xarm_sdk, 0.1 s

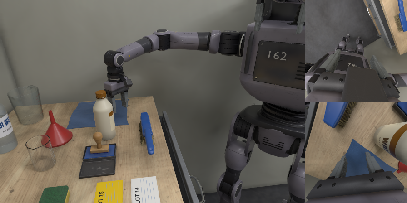R 441 -551 974, 1 0 -100, 100 -2 1, 56. L 276 -40 1307, 0 0 -100, 0 -100 0, 94. Camera 992 83 1395, -70 -57 -44, -62 78 -3
right.set_servo_cartesian([440.9, -550.9, 974.5, 179.6, 0.2, 89.0])
right.set_gripper_position(510)
left.set_servo_cartesian([276.4, -39.9, 1306.5, 180.0, 0.0, 0.1])
left.set_gripper_position(850)

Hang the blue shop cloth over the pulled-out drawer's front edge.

right.set_servo_cartesian([442.3, -551.3, 945.1, 179.6, 0.2, 89.0])
left.set_servo_cartesian([276.6, -40.1, 1306.5, 180.0, 0.1, 0.1])
